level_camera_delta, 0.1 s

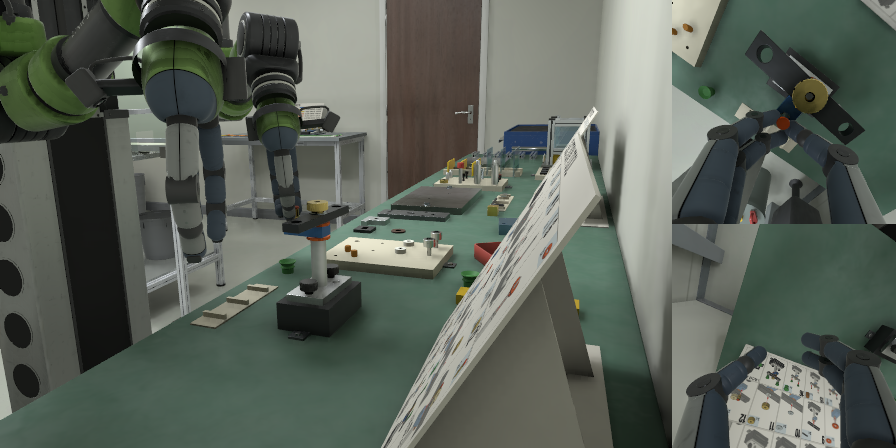R -113 101 422, 0 100 0, -12 0 99, 38, tips 0 -28 145, 12 27 147, -12 27 147. L -72 151 761, 6 99 12, 12 11 -99, 0, tips 0 9 146, 12 -12 147, -12 -2 144. Base. Camera 313, -1 23 97, 100 3 0

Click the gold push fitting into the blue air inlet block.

R500500500t500500501i500500500m500500500 L499505501t500491497i500513494m500501499
